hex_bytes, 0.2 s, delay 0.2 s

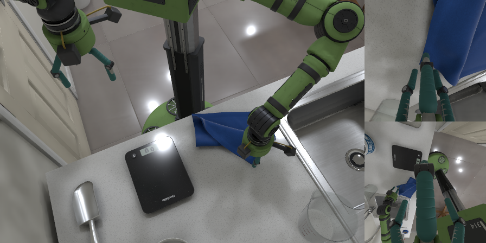R -246 529 426, 0 100 0, -92 0 38, 102. L 149 910 367, 0 100 0, -13 0 99, 42. Camera 942, -7 87 48, 100 8 0

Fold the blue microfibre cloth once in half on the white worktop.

80080180080080080000080282F81D8047FF7FAB74
